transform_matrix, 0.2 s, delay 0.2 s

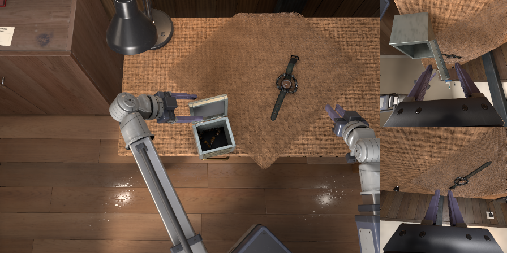R 465 -572 138, 50 -48 -72, 70 72 0, 19. L 762 -265 165, -41 -69 -60, 86 -51 0, 58. Camera 547 -47 1090, 19 -17 -97, -70 -71 -1
right matrix: -0.515 0.696 0.500 0.465 0.503 0.718 -0.481 -0.572 -0.694 0.004 -0.720 0.138; gripper: 0.019
left matrix: 0.306 0.861 -0.405 0.762 0.521 -0.508 -0.686 -0.265 -0.797 -0.001 -0.604 0.165; gripper: 0.058

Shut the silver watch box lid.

right matrix: -0.515 0.696 0.500 0.465 0.503 0.718 -0.481 -0.572 -0.694 0.004 -0.720 0.137
left matrix: 0.407 0.812 -0.418 0.751 0.416 -0.572 -0.707 -0.261 -0.814 0.114 -0.570 0.173
